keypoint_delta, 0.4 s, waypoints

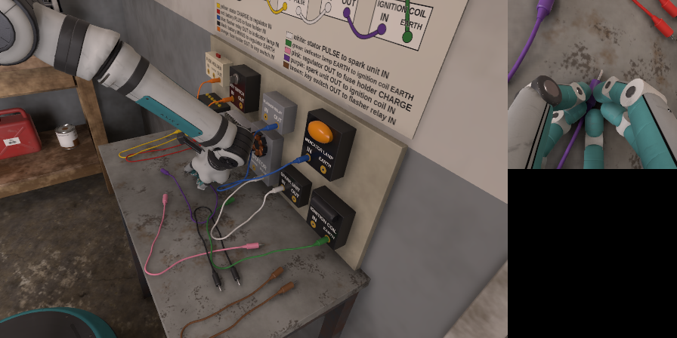R -114 535 699, -36 73 58, 92 21 32, 15, tips 0 -16 147, 14 -4 147, 10 14 147, -6 12 145, -12 -6 145. Base. Camera 553, 3 59 80, 100 -5 0

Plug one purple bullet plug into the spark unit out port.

R499503501511503504487498495t500508498i490503496m494491497r502494498l505504498 B500500500
